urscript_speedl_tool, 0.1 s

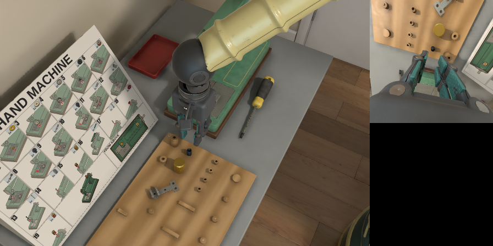R 14 757 504, 0 100 0, -86 0 51, 27. Base. Camera 840, -1 82 57, 100 1 0

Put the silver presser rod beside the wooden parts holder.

speedl(in_tool([-0.099, 0.030, -0.261, 0.03, 0.00, 0.01]), a=5)
rq_move(194)
set_base([0.000, 0.000, 0.00])
